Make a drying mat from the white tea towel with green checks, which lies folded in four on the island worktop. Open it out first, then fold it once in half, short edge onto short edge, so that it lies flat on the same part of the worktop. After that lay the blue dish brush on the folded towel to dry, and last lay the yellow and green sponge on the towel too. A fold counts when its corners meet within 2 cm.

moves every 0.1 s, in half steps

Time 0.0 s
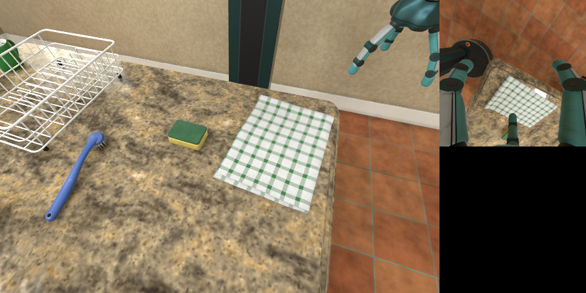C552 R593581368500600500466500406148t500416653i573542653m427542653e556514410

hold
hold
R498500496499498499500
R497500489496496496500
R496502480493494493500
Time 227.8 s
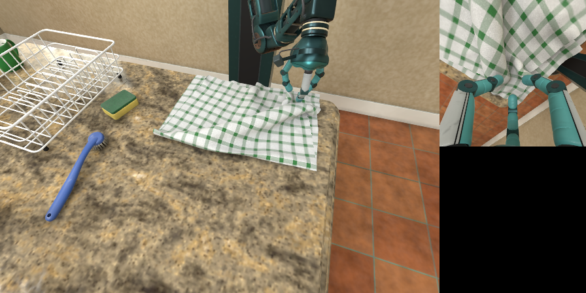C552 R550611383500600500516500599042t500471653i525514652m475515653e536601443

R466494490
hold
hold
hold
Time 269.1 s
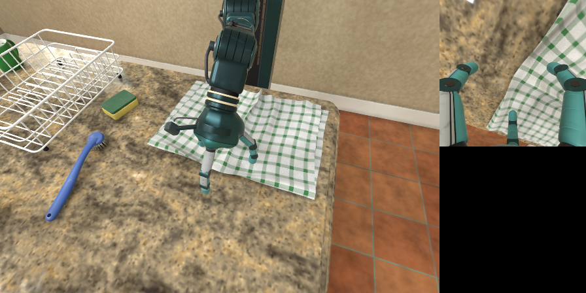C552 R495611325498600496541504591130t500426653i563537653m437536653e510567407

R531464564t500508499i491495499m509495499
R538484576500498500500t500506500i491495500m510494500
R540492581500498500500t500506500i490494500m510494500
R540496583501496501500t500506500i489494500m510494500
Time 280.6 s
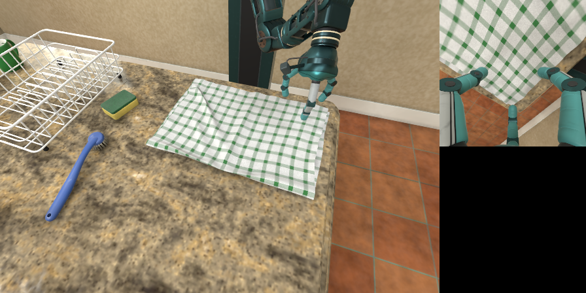C552 R553612373496600498521503598099t500442652i550529653m450529653e539598437

hold
hold
R510508515497508500500
R520518532493518499500
R526522543490524499500
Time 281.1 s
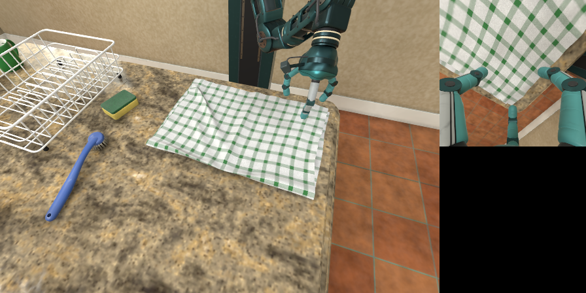C552 R555614376496600496527505596100t500442652i550529653m450529653e540599441

R526522543490524499500
R523526537493520499500
R518530528496516499500
R510530515497510500500
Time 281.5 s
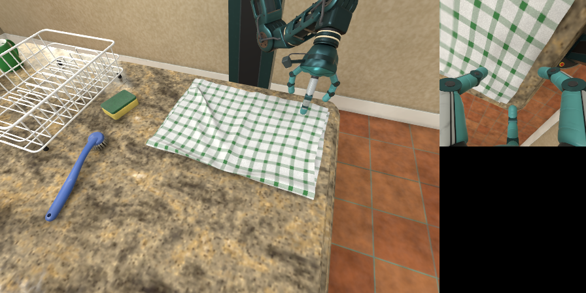C552 R560619384496600491541510591100t500442652i551529653m450529653e541603449

R503526506
R498516496
R495506487
R494504483
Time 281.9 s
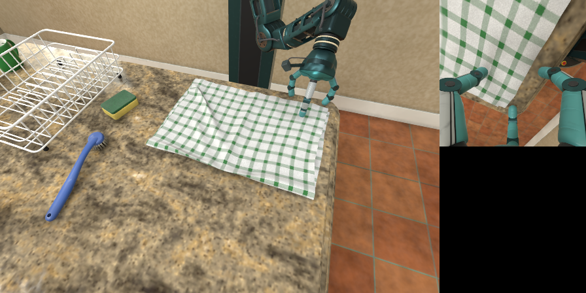C552 R560622384496599491543510590101t500442652i551529652m449529652e540604450

R492504482
R494504483i499499500
R494504483
R494504483
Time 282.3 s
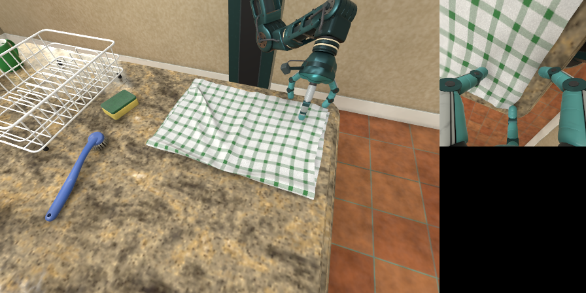C552 R559622380496599491543510590101t500442652i551530652m449530652e540603448

R494504483
R495504487i498499500
R497500494m501499500
R497486497
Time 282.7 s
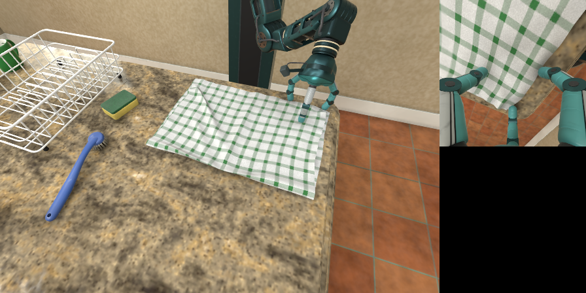C552 R558622379496600491542510590101t500442652i551529652m449530652e540603447

R497468497t500502500i498499500m503498500
R493458490503496500500t500503500i494497500m505497500
R485462484507492501500t500501500i498499500m502499500
R478470474510488501500t500503500i498499500m502499500
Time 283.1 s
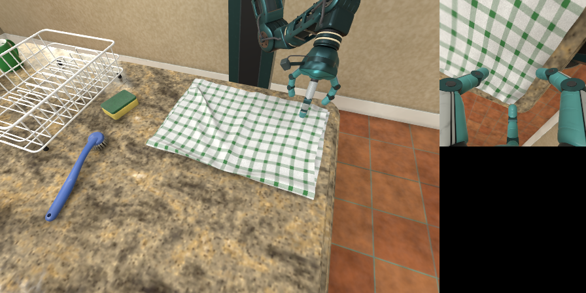C552 R557615377496600493540508591093t500444652i547527652m453527652e541600442

R476478473511488500500t500507500i491495500m509495500
R484486479508492500500t500501500i499500500m501499500
Rt500501500
Rt500498500
